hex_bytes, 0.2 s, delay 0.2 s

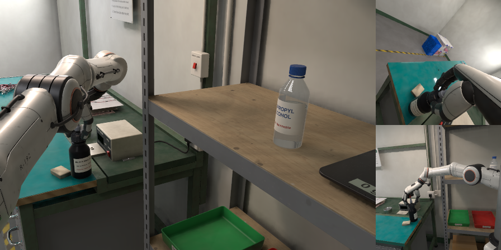R -355 461 1095, -2 99 17, -89 -10 44, 34, tips 21 42 175, 34 97 178, 8 99 178, -15 61 79, -31 59 72. Camera 625, 1 36 93, 100 -3 0

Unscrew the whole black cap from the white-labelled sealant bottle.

800801800800800800BBD7F47A68057FC83D8027F884C80E800800800800800800
